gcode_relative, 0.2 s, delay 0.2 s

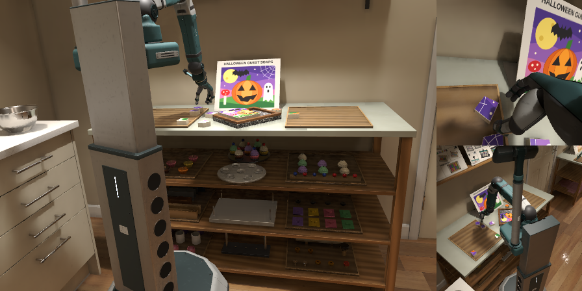R 603 188 69, -1 39 -92, 96 -24 -11, 54, tips 15 12 124, 21 81 125, 4 82 125. Base. Camera -831 -954 402, 77 56 -31, 57 -82 -6

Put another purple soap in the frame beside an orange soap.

G91 G1 X1.7 Y13.4 Z-2.1 A-0.1 B0.0 C1.0 S54.8
